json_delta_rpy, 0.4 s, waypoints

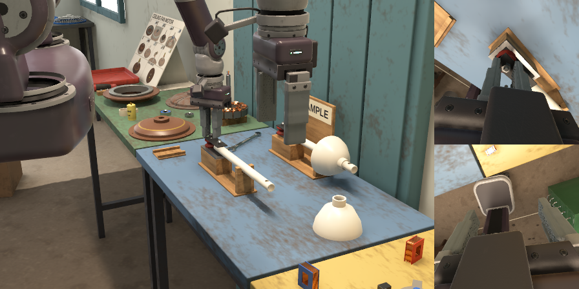R 397 -191 1134, 0 0 -100, 0 -100 0, 94. L 456 417 915, 0 0 -100, 71 -71 0, 21. Camera 125 -855 1368, 25 90 -35, 96 -27 -2

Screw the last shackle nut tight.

{"right": {"position": {"x": 0.2, "y": 0.2, "z": -0.1}}, "left": {"position": {"x": 0.1, "y": 0.0, "z": -0.5}, "rotation": {"roll": 0.0, "pitch": 0.1, "yaw": 12.0}}}
